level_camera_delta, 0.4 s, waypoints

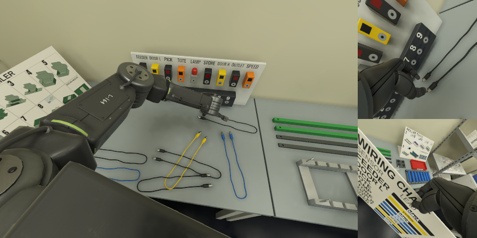R 757 260 -139, -16 98 -11, 80 19 56, 0, tips 12 34 104, 17 44 105, 4 43 104, -10 41 102, -23 41 91. L 126 614 482, -21 97 11, -36 3 -93, 14, tips 13 -21 104, 12 -58 106, 5 -37 63, -8 -34 55, -18 -33 50. Base. Head 23 54. Camera 1532, 0 81 58, 100 0 0

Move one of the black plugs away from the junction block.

R498498499t500530482i498478486m500494497r501496498l500500500 L502512502502497501501t500501500i500500500m500500500r500500500l500500500 B500500500
